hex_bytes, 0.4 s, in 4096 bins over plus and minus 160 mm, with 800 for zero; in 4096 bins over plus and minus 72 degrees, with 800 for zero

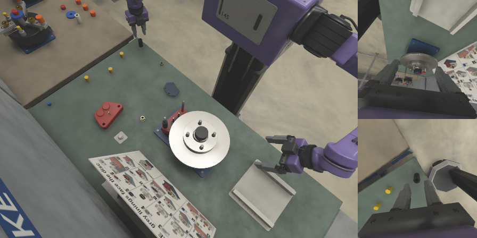R -159 798 862, 0 100 0, 90 0 43, 36. L 320 689 219, -56 77 32, -51 0 -86, 94. Base. Camera 888, 4 90 44, 100 -5 0

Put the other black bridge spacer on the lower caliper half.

81B7E799A8008008009E1800800800800800800002800800800
